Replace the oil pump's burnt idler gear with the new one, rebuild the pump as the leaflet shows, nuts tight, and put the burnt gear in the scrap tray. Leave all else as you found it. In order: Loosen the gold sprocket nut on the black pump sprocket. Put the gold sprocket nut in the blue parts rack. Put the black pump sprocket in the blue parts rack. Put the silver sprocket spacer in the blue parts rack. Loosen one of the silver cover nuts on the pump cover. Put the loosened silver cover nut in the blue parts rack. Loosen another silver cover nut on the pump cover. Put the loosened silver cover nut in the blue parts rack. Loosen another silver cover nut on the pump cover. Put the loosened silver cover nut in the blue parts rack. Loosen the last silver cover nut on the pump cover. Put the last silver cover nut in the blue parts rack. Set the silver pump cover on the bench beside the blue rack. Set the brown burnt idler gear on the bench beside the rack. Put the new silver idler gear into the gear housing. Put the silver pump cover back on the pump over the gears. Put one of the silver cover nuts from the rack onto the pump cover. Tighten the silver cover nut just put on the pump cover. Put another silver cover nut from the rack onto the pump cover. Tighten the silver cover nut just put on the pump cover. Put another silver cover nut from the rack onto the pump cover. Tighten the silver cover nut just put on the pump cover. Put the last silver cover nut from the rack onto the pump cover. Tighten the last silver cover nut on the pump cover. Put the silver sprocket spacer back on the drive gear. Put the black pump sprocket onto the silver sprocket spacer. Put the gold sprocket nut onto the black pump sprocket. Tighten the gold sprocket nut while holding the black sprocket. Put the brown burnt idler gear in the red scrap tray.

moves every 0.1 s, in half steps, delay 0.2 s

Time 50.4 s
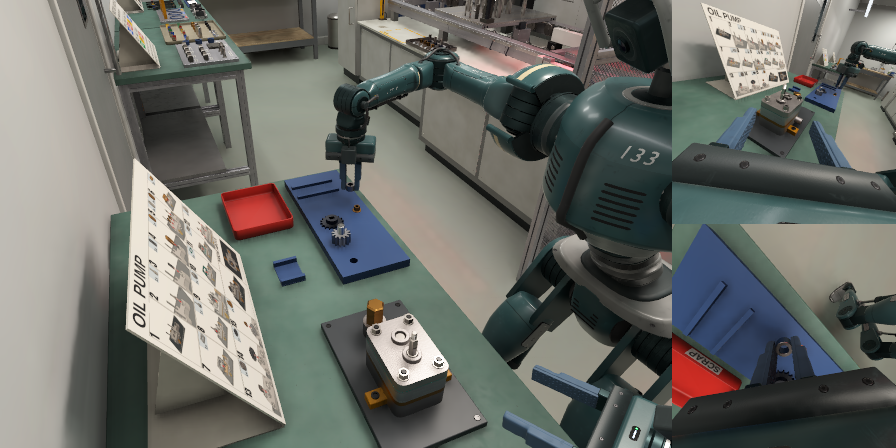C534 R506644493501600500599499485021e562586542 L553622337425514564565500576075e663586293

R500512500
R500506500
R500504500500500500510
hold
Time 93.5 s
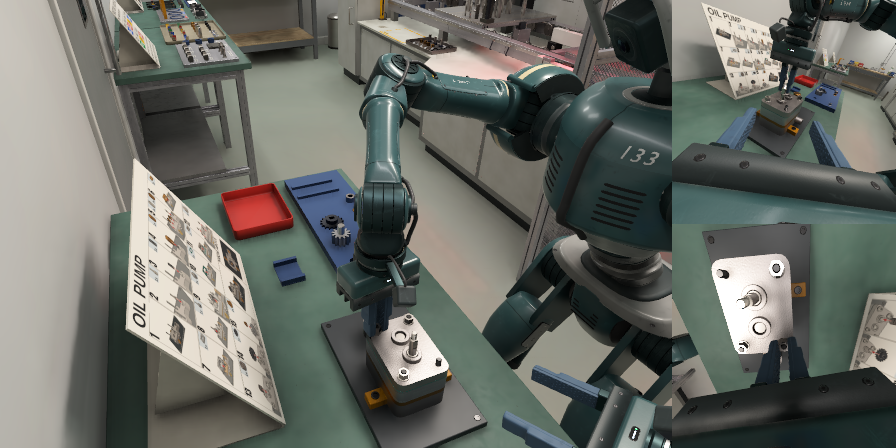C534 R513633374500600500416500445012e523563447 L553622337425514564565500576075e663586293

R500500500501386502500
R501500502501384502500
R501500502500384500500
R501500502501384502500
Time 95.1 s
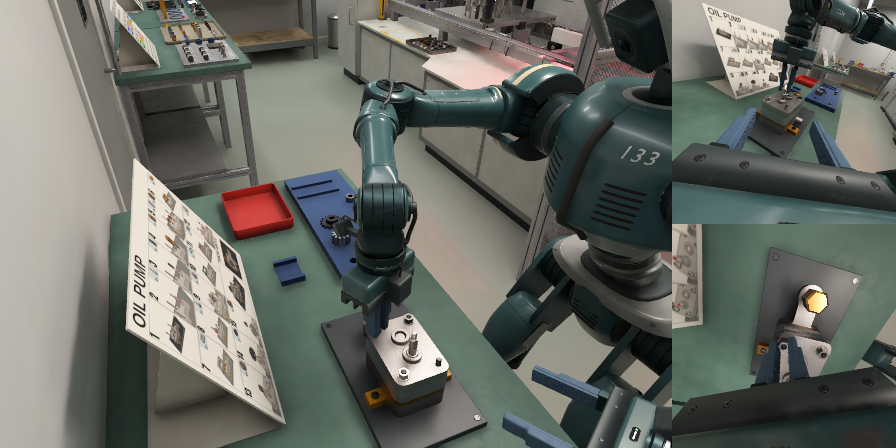C534 R513633374501600499546500589012e519575449 L553622337425514564565500576075e663586292

R496500505501386502500
R496500505501386502500
R495500503501386502500
R495500503501398502500
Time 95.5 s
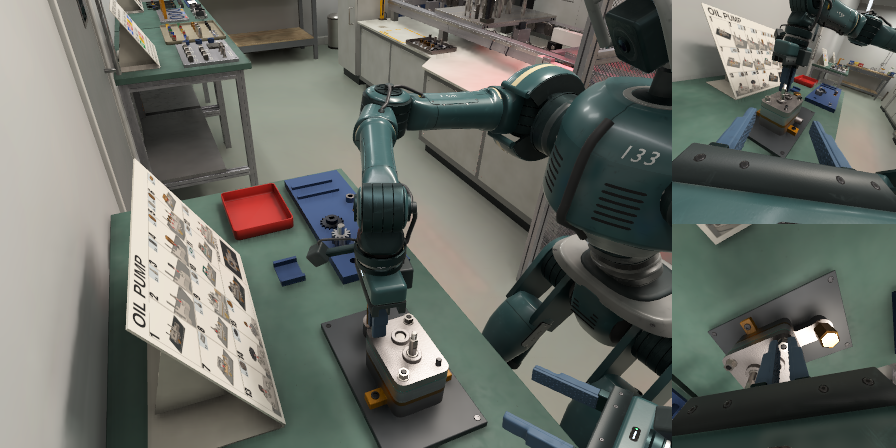C534 R513633374501600500471501596012e519576449 L553622337425514564565500576075e663586292

R496500502499416503510
R496500502499452503507
R498502501501484502500
hold
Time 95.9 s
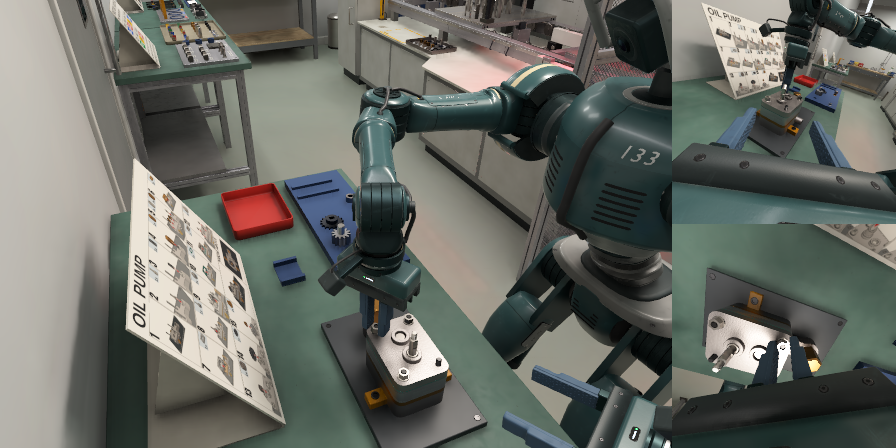C534 R513633374500600499416501554021e519578449 L553622337425514564565500576075e663586292

hold
hold
R502498499500548500500
R502498499499596498500
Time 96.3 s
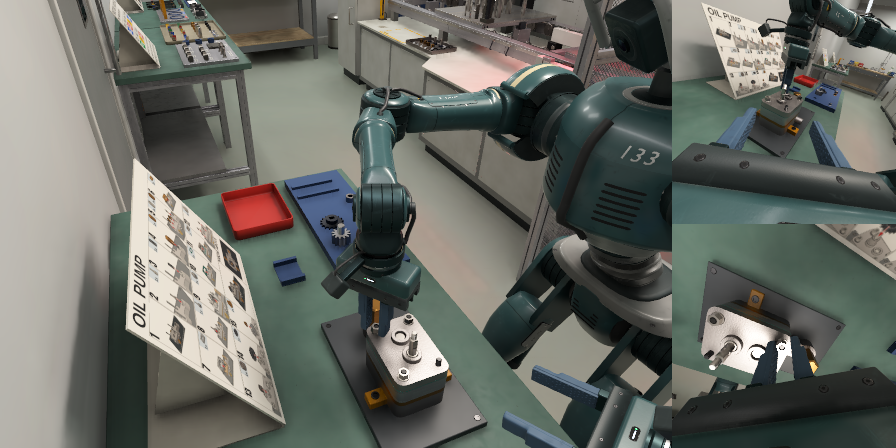C534 R512633374500600500414500552019e519578449 L553622337425514564565500576075e663586292

R500500500499612498500e501488502
R498500501500612500500
R500500500500612500500
R500500500499612498500
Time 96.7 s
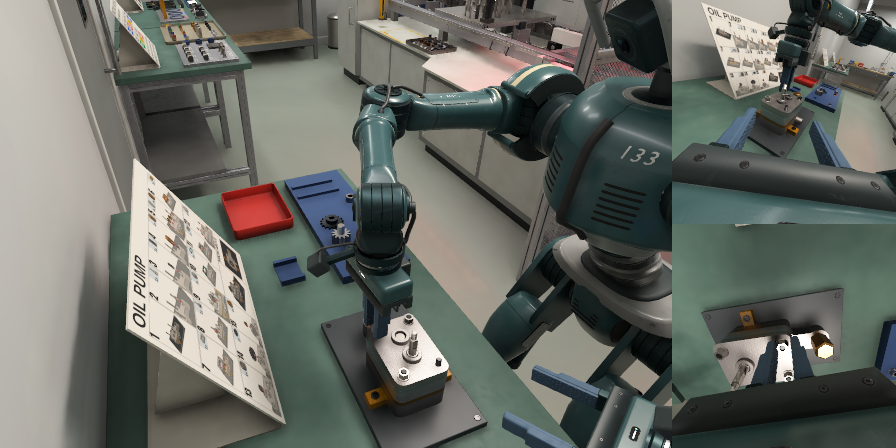C534 R513633374500600500467500594020e519576449 L553622337425514564565500576075e663586292

R500500500499612498500
R500500500500612500500
R500500500500614500500
R500500500499612498500e502486499
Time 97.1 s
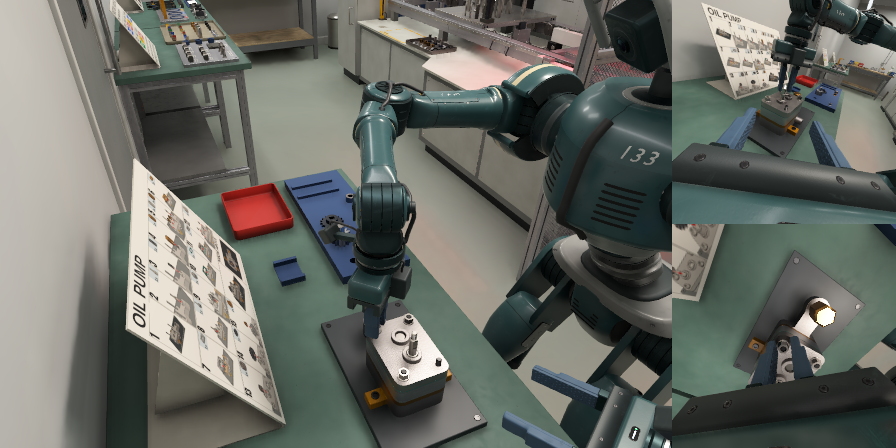C534 R513633374500600500549500587019e519575449 L553622337425514564565500576075e663586292

R500500500499612498500
R500500500500612500500
R502500499500610500500
R500500500500610500500
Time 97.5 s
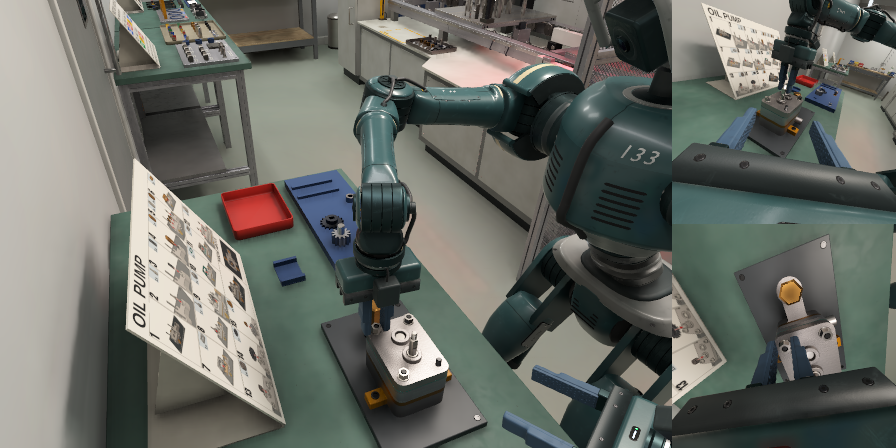C534 R513633374500600500598500518019e520572448 L553622337425514564565500576075e663585292

R500500500499612498500
R500498500499614498500
R500500500500614500500e505482497
R500500500500612500500
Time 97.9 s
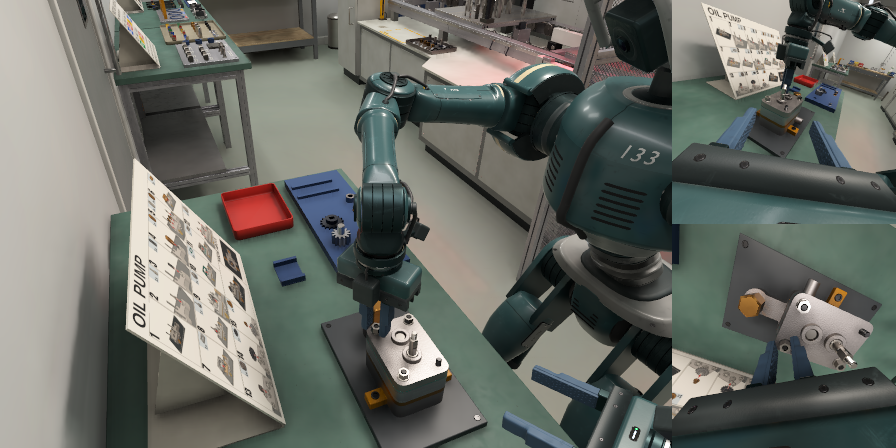C534 R513633374500600500578500438019e520571448 L553622337425514564565500576075e663586292

R500498500499612498500
R500500500499612498500
R500500500500612500500
R501500497500610500500
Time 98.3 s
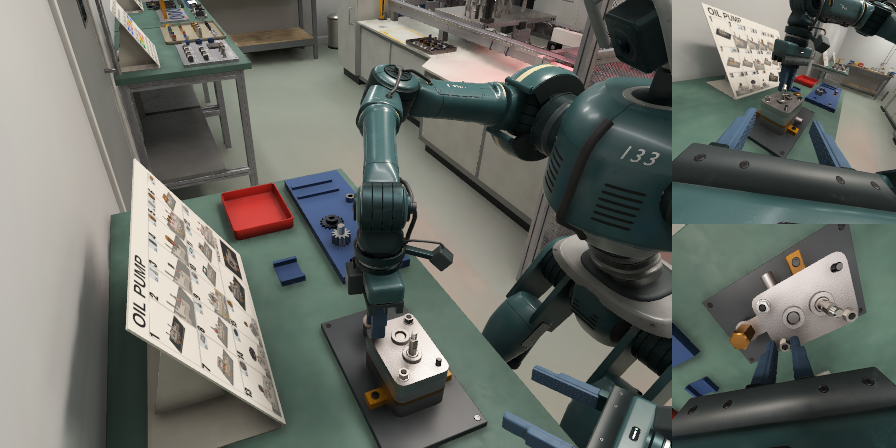C534 R513633375500600500502500400019e521568448 L553622337425514564565500576075e663586293

R502500499499612498500e507480492
R500500500499604498500
R500500500500570500500
R500500500500532500487
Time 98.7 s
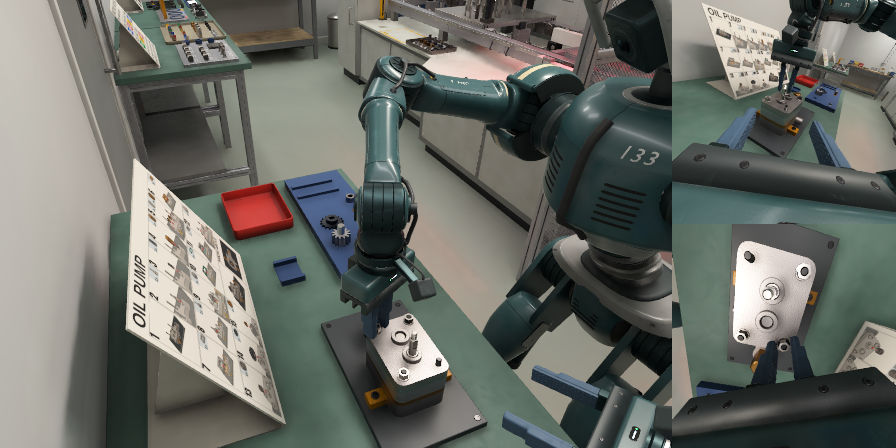C534 R513633374500600500426500432019e522564447 L553622337425514564565500576075e663586293

R500500500500510500500
hold
hold
R500500500500492500500
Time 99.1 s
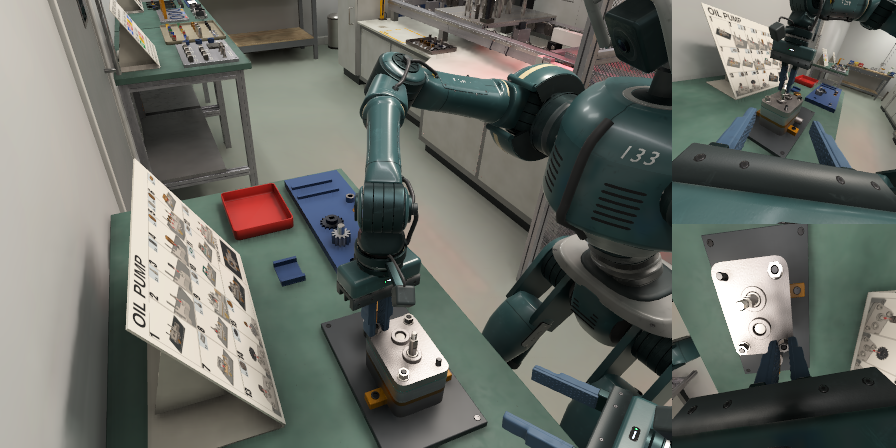C534 R513633374500600500412500452014e523562446 L553622337425514564565500576075e663586292

R500500500500450500500
R500500500500406500500
R498500501500388500500
R499500503501386502500
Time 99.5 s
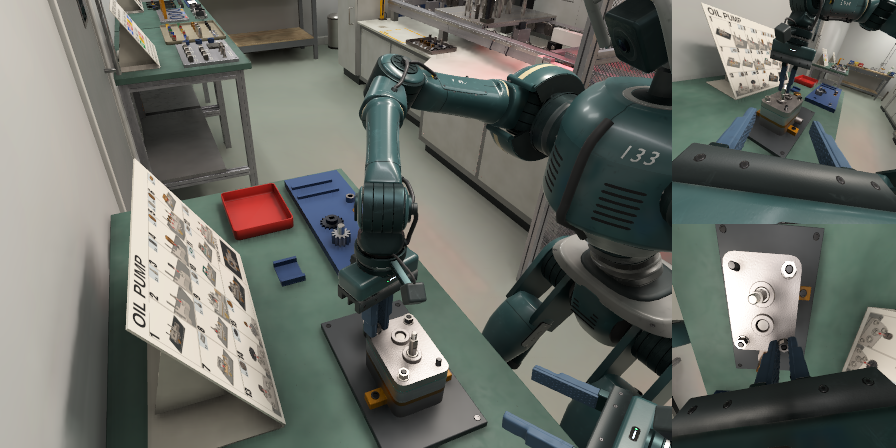C534 R513633374500600500428500430013e523563447 L553622337425514564565500576075e663586292

R499500503501384502500
R499500503501384502500
R499500503501384502500
R499500503501384502500
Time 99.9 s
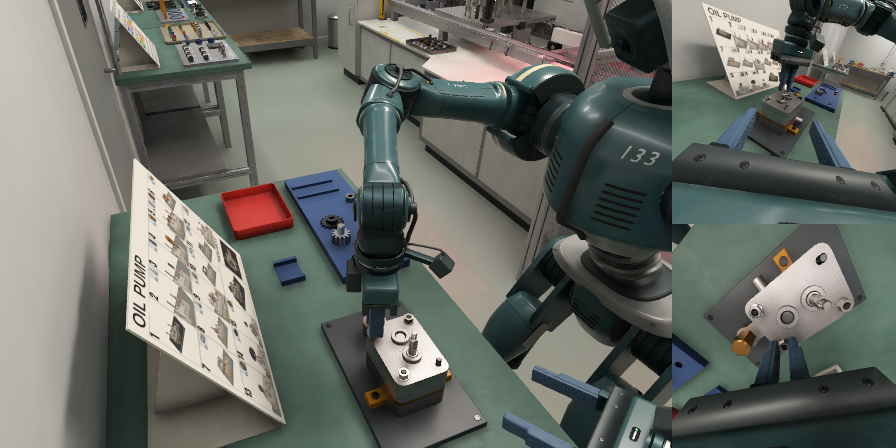C534 R513633374500600500520500402013e521568448 L553622337425514564565500576075e663586292

R499500503501384502500
R499500503501384502500
R499500503501384502500
R499500503501382502500
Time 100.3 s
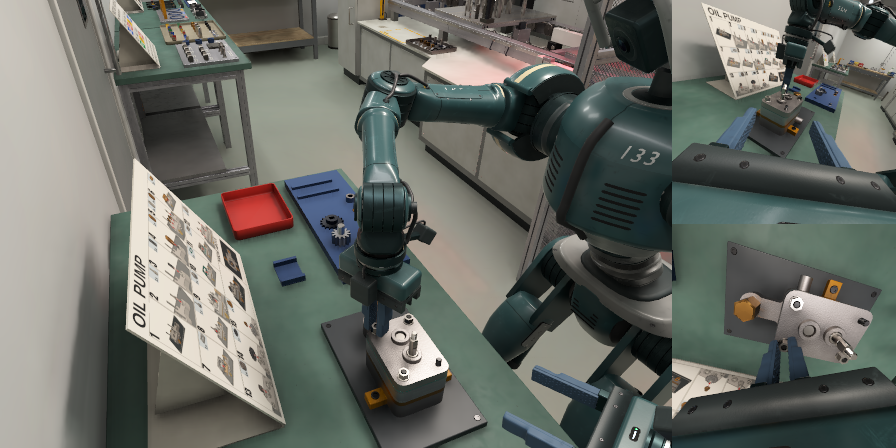C534 R513633374500600499588500453012e520571448 L553622337425514564565500576075e663586292

R499500503501384502500
R497500504501386502500
R497500504501384502500
R497500504501384502500
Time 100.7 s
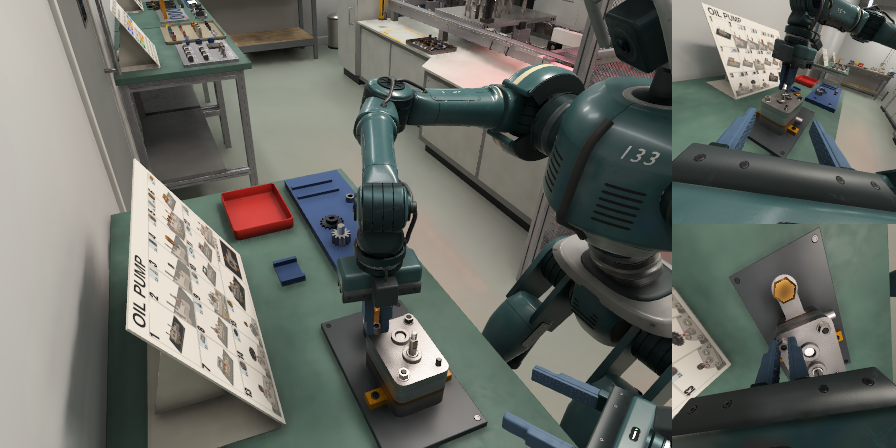C534 R513633374500600499595500530012e520573448 L553622337425514564565500576075e663586292

R497500504501384502500
R497500504501384502500
R497500504502384504500
R497500504502384504500
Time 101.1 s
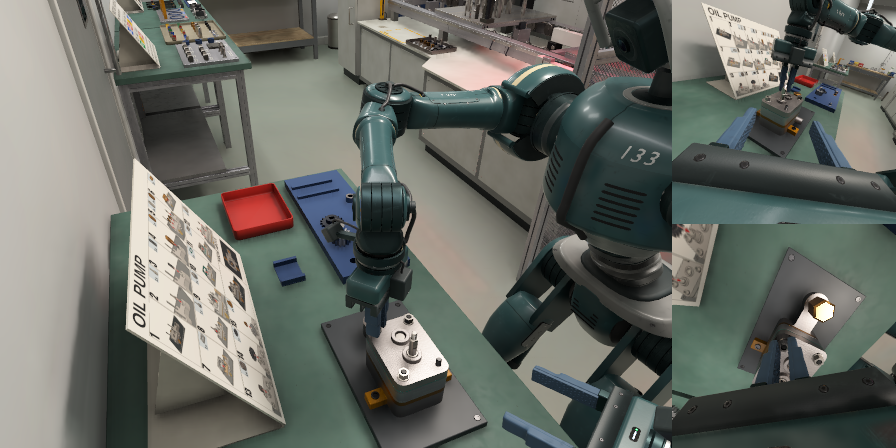C534 R513632374501600499536500593012e519575449 L553622337425514564565500576075e663586293

R497500504501384502500
R497500504501386502500
R497500504501400502500
R497500504501416502510
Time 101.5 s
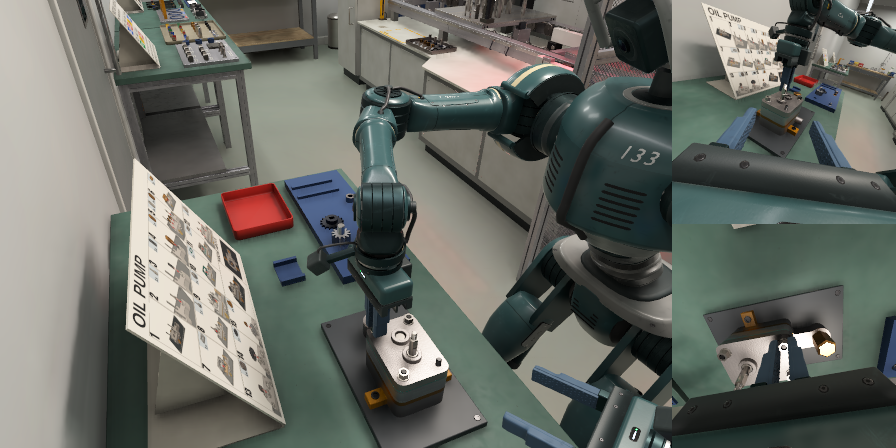C534 R513632374500600500450500587012e519577448 L553622337425514564565500576075e663586292

R497500504501450502507
hold
hold
hold
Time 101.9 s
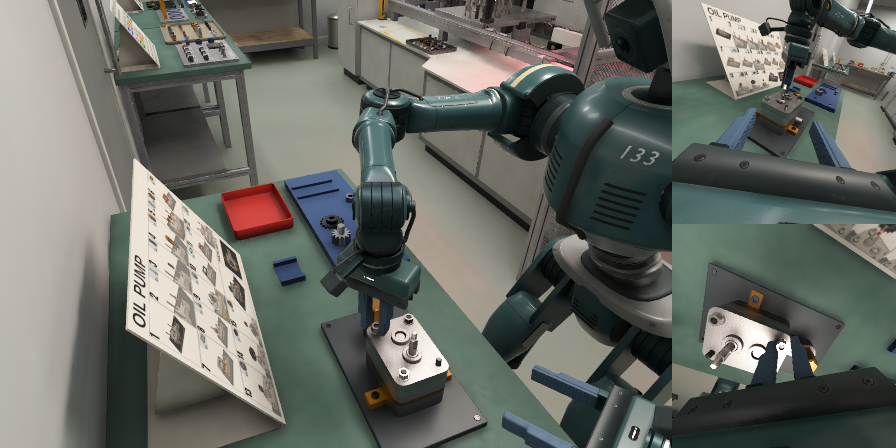C534 R512632375500600500414500552019e519578449 L553622337425514564565500576075e663586293

hold
R500500500500548500500e502488499
R500500500499596498500
R502500499499610498500
R500500500500612500500
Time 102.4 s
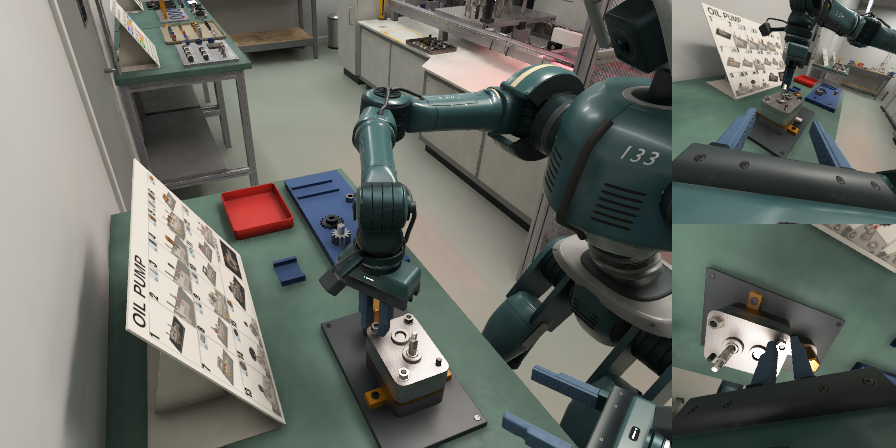C534 R512633375500600500423500564019e519577449 L553622337425514564565500576075e663586293

R500500500500610500500
R500500500499612498500
R500500500499612498500
R500500500500612500500
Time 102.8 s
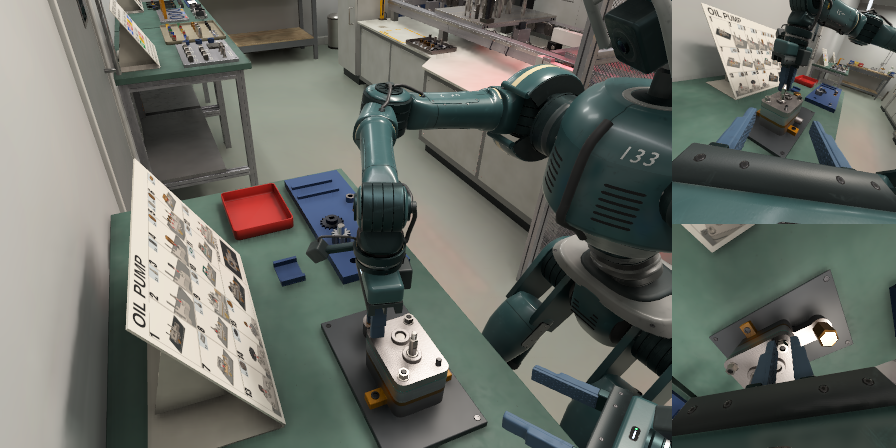C534 R513632374500600500498500600019e519575449 L553622337425514564565500576075e663586293

R500500500500612500500
R500500500499612498500e502486499
R500500500499612498500
R500500500500612500500
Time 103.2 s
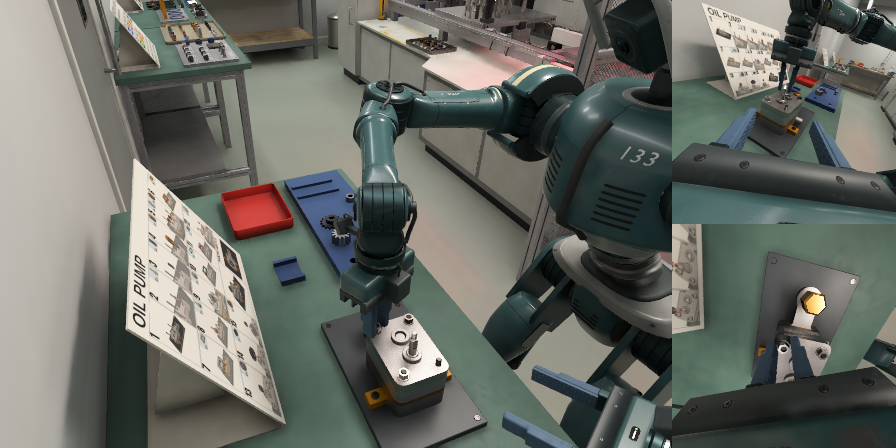C534 R513633374500600500575500566019e520574448 L553622337425514564565500576075e663586293

R501500497500612500500
R500498500500612500500
R500500500500612500500
R500500500499612498500
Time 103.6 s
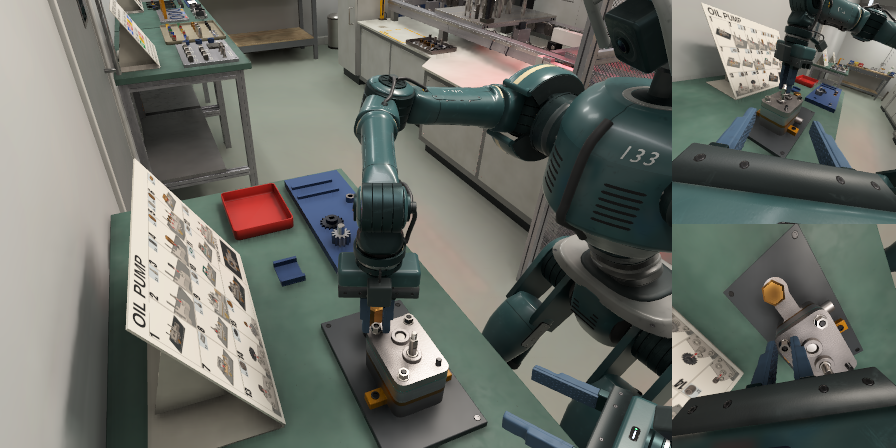C534 R513633374500600500597500476019e520571448 L553622337425514564565500576075e663586293

R500500500499612498500e504484498
R498500501500612500500
R500498500500612500500
R502500499500612500500
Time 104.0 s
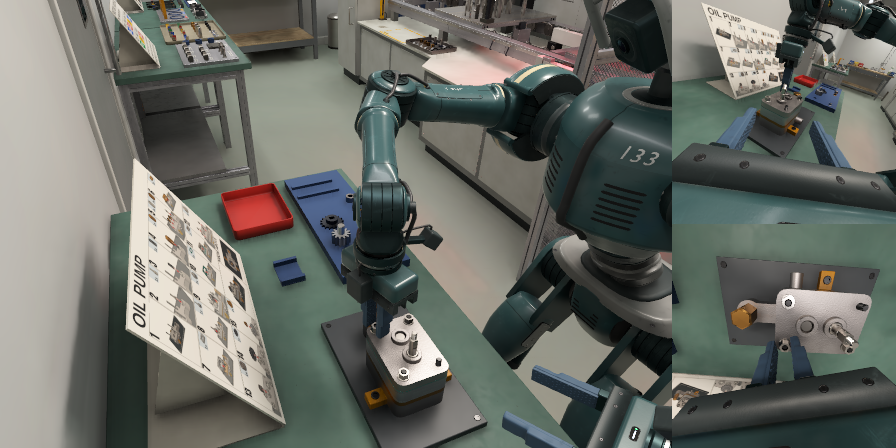C534 R513633374500600500554500416019e521569448 L553622337425514564565500576075e663586293

R502500499499612498500
R500500500499612498500
R500500500500612500500e507480496
R500500500500604500500
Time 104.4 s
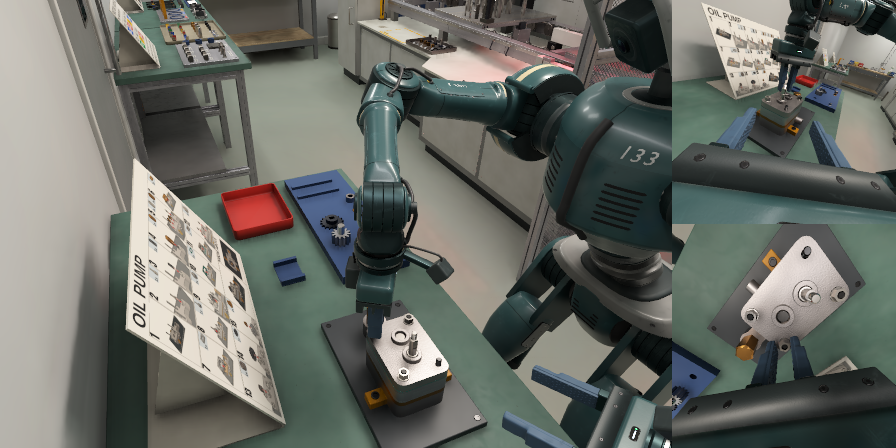C534 R513632374500600500471500404019e521566447 L553622337425514564565500576075e663586293

R502500499499568498500
R500500500500532500487
R498500501500512500500
R500500500
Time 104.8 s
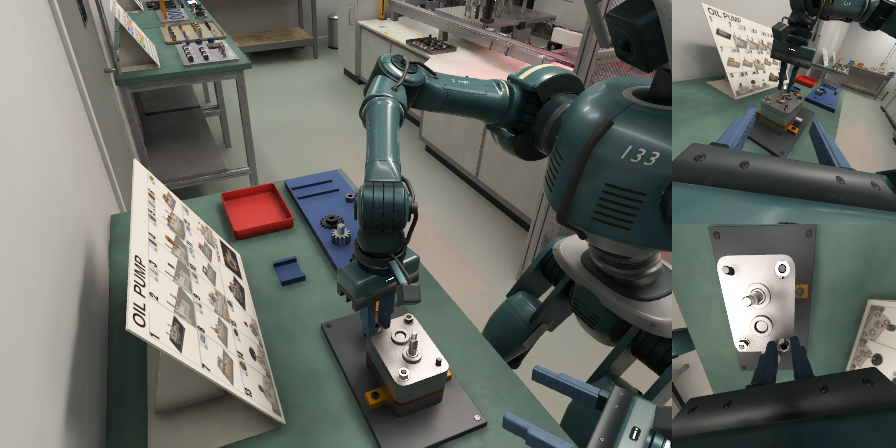C534 R513633374500600500414500449019e523563447 L553622337425514564565500576075e663586292

hold
R500500500500490500500
R500500500500450500500
R500500500501406502500
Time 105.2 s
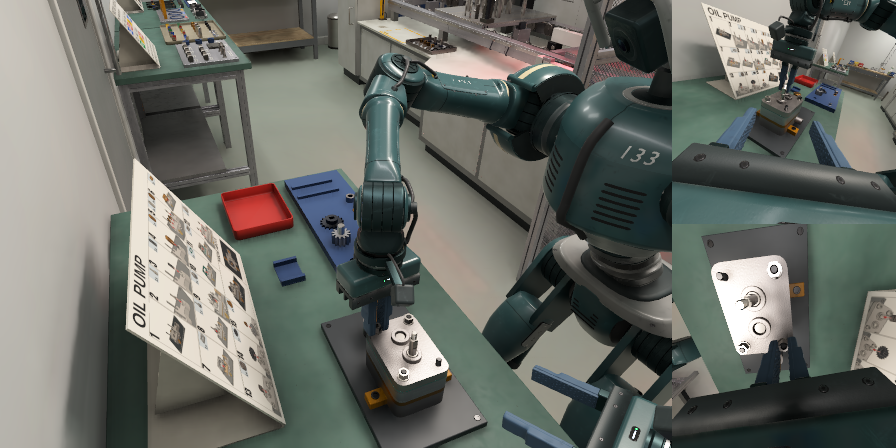C534 R513633374500600500412500452013e523563447 L553622337425514564565500576075e663586292

R500500500501388502500
R500500500501384502500
R501500502501384502500
R501500502500384500500
